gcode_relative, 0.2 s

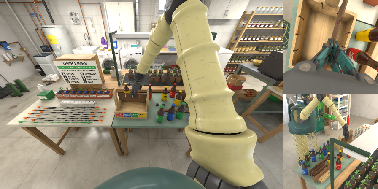R 780 -266 958, 14 25 -96, 88 -47 1, 2. Base. Camera 127 -38 1515, 70 -34 -62, -44 -90 0

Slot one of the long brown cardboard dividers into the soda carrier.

G91 G1 X0.3 Y-0.4 Z-15.1 A0.0 B0.0 C0.0 S0.3
